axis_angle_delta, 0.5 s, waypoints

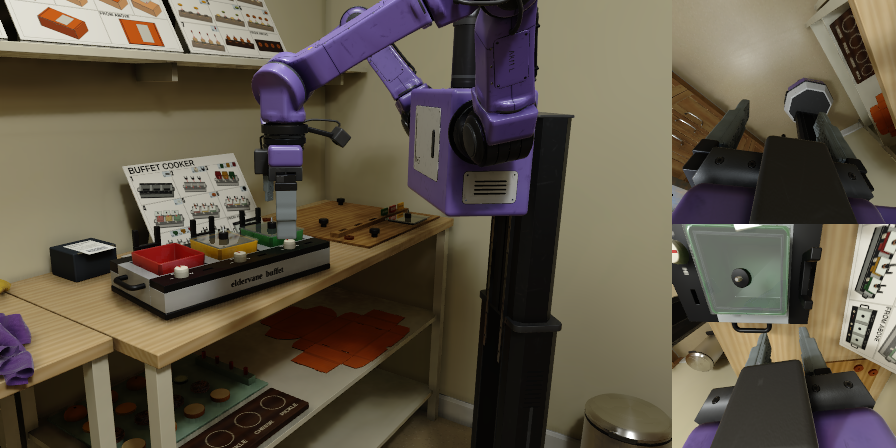R 456 -365 174, 0 0 -100, 80 -60 0, 42. L 441 340 270, 0 0 -100, 0 -100 0, 94. Base. Camera 453 1180 472, -10 -97 -24, -99 11 1

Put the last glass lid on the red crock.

right position: -13.5 -14.4 -1.4; rotation: -0.01 0.03 -1.00 15.0
left position: 0.0 0.0 0.0; rotation: 0.89 -0.46 0.02 0.1
base: 0.0 0.0 0.0
